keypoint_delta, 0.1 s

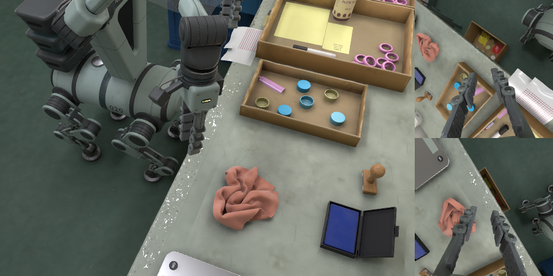R -34 587 433, -12 98 -14, -42 8 90, 32. L 60 571 821, -10 89 -45, -45 36 82, 32. Camera 1500, 0 80 60, 100 0 0

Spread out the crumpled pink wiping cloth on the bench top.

R542522503509498494491498482 L505507503483485469502487483
